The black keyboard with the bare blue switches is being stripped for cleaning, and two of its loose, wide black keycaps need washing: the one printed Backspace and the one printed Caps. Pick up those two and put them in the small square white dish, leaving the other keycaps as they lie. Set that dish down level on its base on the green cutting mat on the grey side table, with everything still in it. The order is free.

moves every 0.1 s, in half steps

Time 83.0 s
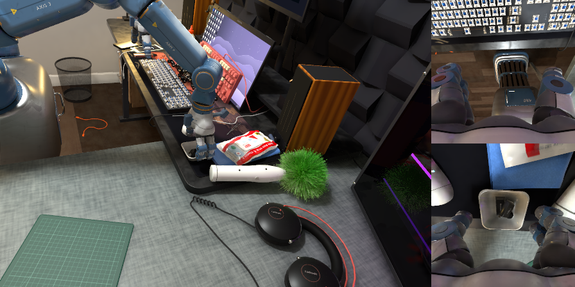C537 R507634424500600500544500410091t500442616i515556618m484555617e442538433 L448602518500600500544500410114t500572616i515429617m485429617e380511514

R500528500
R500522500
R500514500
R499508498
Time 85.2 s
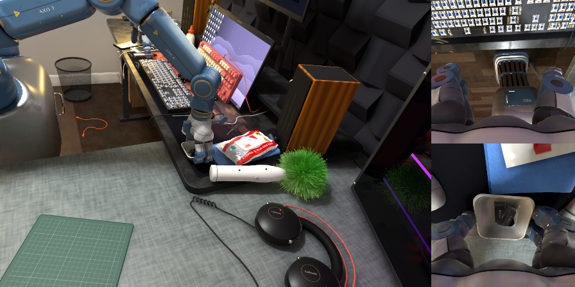C537 R507639424500600500543500410073t500451616i515548617m484545616e444542434 L448602518500600500544500410114t500572616i515429617m485429617e380511514

Rt500499500i500495497
Rt500503500i500499500m501498500
Rt500507500i500498501m501495499
Rt500510499i500496501m500493499
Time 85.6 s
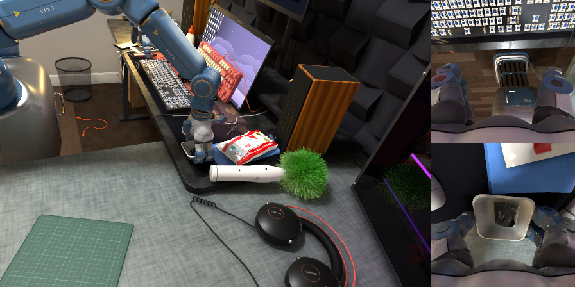C537 R507639424500600500543500410072t500451616i515546616m485545616e444542434 L448602518500600500544500410114t500572616i515429617m485429617e380511514

Rt500511499i500493500m500492499
R500490500
R502478499
R502466499
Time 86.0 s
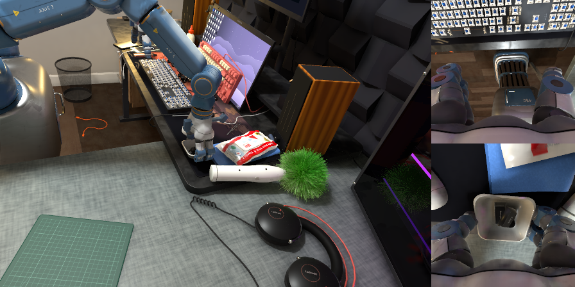C537 R508637424500600500543500410069t500453615i515546617m484545615e443541434 L448602518500600500544500410114t500572616i515429617m485429617e380511514

R499460498
R497466499
R498482501
R500494500
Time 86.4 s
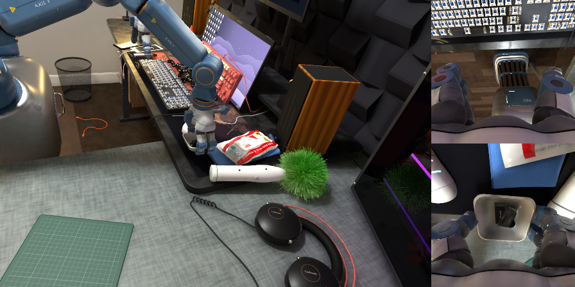C537 R507630424500600500544500410069t500453615i515546617m484545615e441537434 L447602518500600500544500410114t500572616i515429617m485429617e380511514

hold
R499498498
hold
hold
R485492479
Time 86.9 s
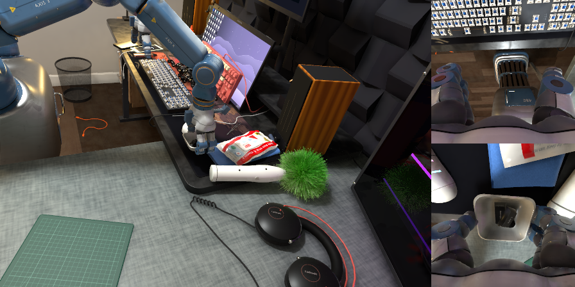C537 R507630424500600500543500410069t500453615i515546617m484545615e441537434 L448602518500600500544500410114t500572616i515429617m485429617e380511514

R470484455
R459480433502500499500
R452484419
R446490413504500498500
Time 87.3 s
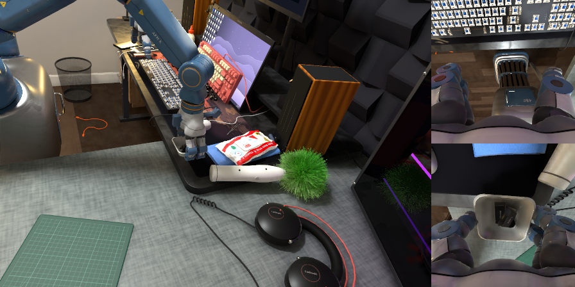C537 R501627412500600501543501410069t500453615i515546617m484545615e438528426 L447602518500600500544500410114t500572616i515429617m485429617e380511514

R444494412
R443496410504500500500
R442500413
R445504414502500499500
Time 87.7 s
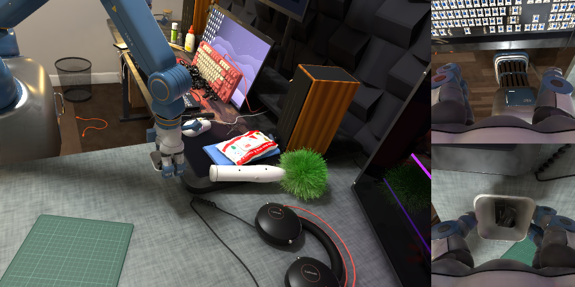C537 R486626390501600504543503410069t500453615i515546617m484545615e434520413 L448602518500600500544500410114t500572616i515429617m485429617e380511514

R447508415
R445510416e491494453
R443512415
R441512416
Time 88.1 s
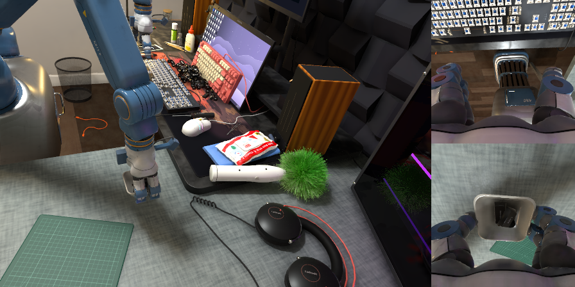C537 R474629371502600504544503410069t500453615i515546617m484545615e431518401 L448602518500600500544500410114t500572616i515429617m485429617e380511514

R441512416
R441514416
R440516414
R444520417
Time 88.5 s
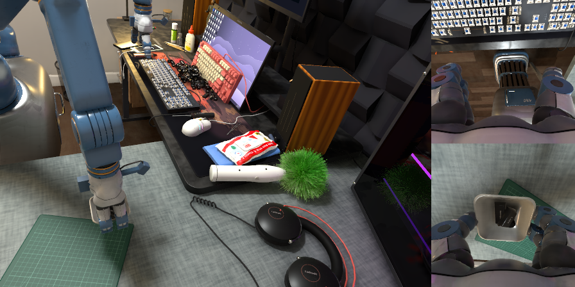C537 R461632352502600504544503410069t500453615i515546617m484545615e428518388 L448602518500600500544499410114t500572616i515429617m485429617e380511514

R452526419
R463538436
R473546456
R483540475
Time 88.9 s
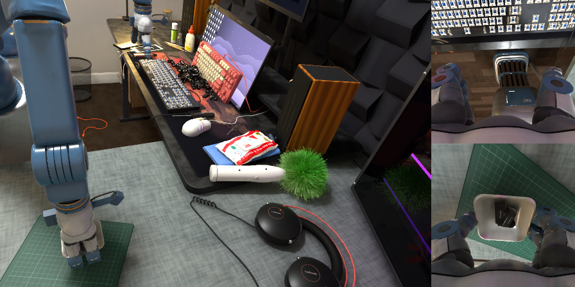C537 R452641338501600505544503410069t500453615i515546617m484545615e429525377 L448602518500600500544500410114t500572616i515429617m485429617e380511514

R492528488
R497522495
R499518498
R500510500
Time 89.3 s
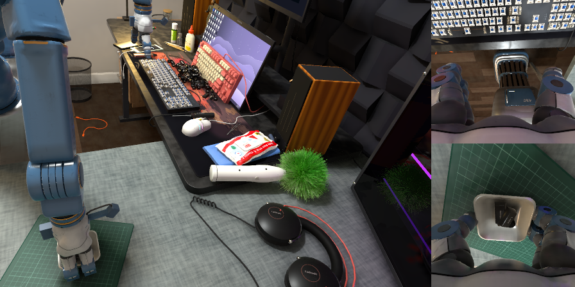C537 R451646336501600504544503410069t500453615i515546617m484545615e431529374 L447602518500600500544500410114t500572616i515429617m485429617e380511514

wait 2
Rt500504500i500496500m500496500
Rt500499500i500499500m500499500
Rt500499501i500501501m500501501
Rt500499501i500502501m500502502
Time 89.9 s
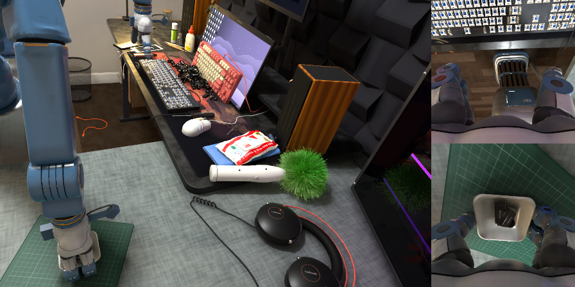C537 R451647336502600504543503410074t500451616i515547617m484547617e431529374 L447602518500600500544500410114t500572616i515429617m485429617e380511514

Rt500499501i500503501m500503502
Rt500498500i500503500m500503501
Rt500491500i500508500m500508500
Rt500489500i500510500m500511500
Rt500491500
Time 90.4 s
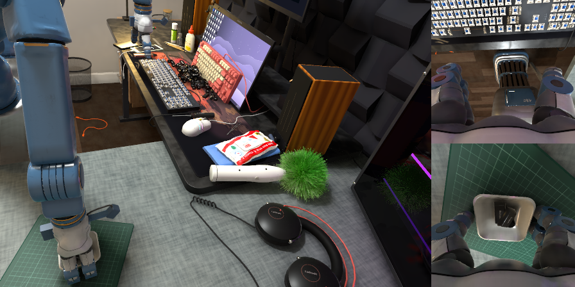C537 R451647336502600504543503410089t500443616i515555618m484555618e431529374 L447602518500600500544500410114t500572616i515429617m485429617e380511514

Rm500506500
hold
hold
R498488501
R496466502
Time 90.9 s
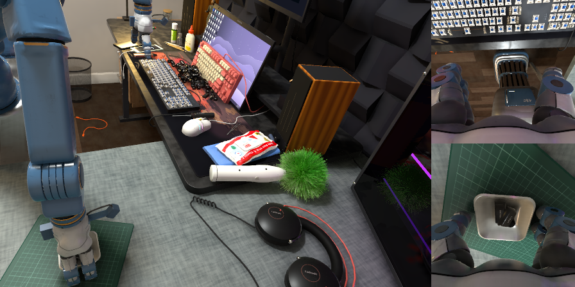C537 R451646336502600504543503410096t500440616i515558618m484559618e431528374 L448602518500600500544500410114t500572616i515429617m485429617e380511514

R488444508
R476430519
R467428528
R461434534
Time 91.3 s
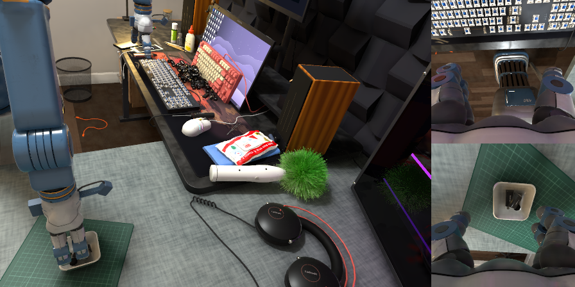C537 R446631340502600504543503410096t500440616i515558618m484559618e422516379 L447602518500600500544500410114t500572616i515429617m485429617e380511514

R464446530
R470458524
R481474516
R492490506
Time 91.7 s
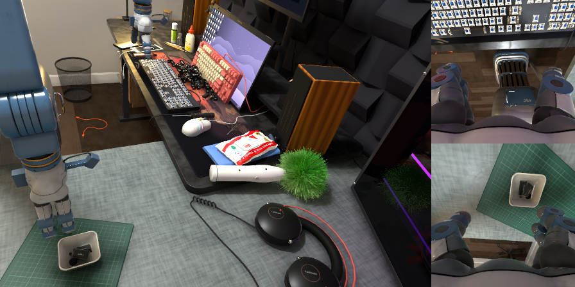C537 R440622346502600504543503410096t500440616i515558618m484559618e411507383 L447602518500600500544500410114t500572616i515429617m485429617e380511514

R498498501
hold
hold
hold
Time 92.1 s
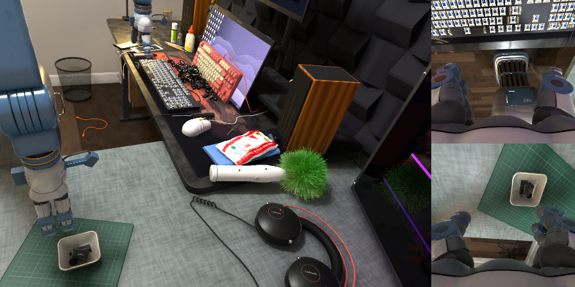C537 R440622346502600504543503410096t500440616i515558618m484559618e410507383 L447602518500600500544500410114t500572616i515429617m485429617e380511514

hold
hold
hold
hold
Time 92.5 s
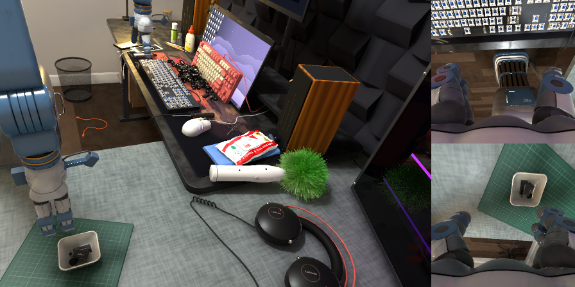C537 R440622346502600504543503410096t500440616i515558618m484559618e410507383 L447602518500600500544500410114t500572616i515429617m485429617e380511514

done
